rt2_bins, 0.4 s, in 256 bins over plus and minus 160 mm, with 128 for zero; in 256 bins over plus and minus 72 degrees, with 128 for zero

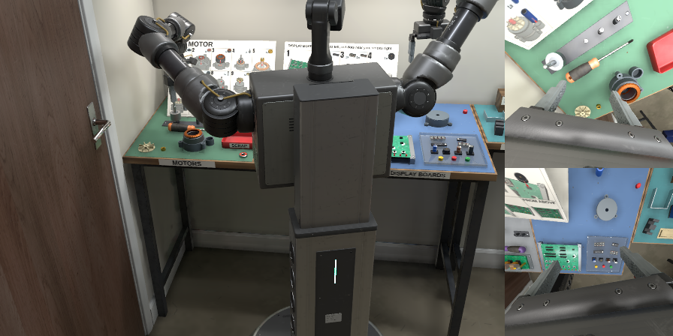R 441 -453 283, 0 0 -100, 0 -100 0, 110. L 603 393 127, -1 1 -100, -87 -50 1, 81. Base. Camera -1297 297 962, 86 -7 -51, -11 -99 -4

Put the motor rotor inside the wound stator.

0 128 128 128 128 128 128 0 182 149 131 118 122 157 68 128 128 128
